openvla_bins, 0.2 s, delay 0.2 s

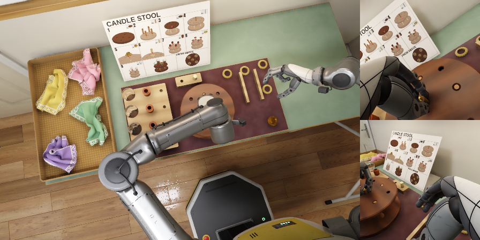R 365 -125 934, -45 49 75, -60 -79 14, 60, tips 12 12 134, 25 89 135, 6 88 135, -11 44 71. L 114 -46 979, 0 15 99, 30 94 -14, 3, tips 17 -39 135, 26 -62 136, 6 -54 135, -11 -46 62. Base. Camera 1087, 0 -18 -98

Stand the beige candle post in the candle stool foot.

133 137 131 133 140 133 112 128 131 128 128 125 128 128 125 128 128 128 128 128 128 128 128 128 128 22 128 130 128 128 125 128 128 125 128 128 128 128 128 128 128
